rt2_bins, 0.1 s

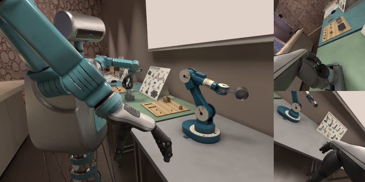R 347 -434 1023, 0 0 -100, 100 0 0, 96, tips 15 -12 123, 21 106 124, 4 106 125. L 237 647 971, 0 0 -100, 81 -58 0, 52, tips 15 -13 124, 21 -82 126, 4 -78 126. Base. Camera 359 -775 1264, -3 97 -23, 100 2 -7

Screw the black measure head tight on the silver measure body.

0 128 128 128 128 128 128 0 128 128 128 128 128 128 128 128 128 128 128 128 128 128 128 139 128 127 128 128 128 128 128 129 128 128 128 128
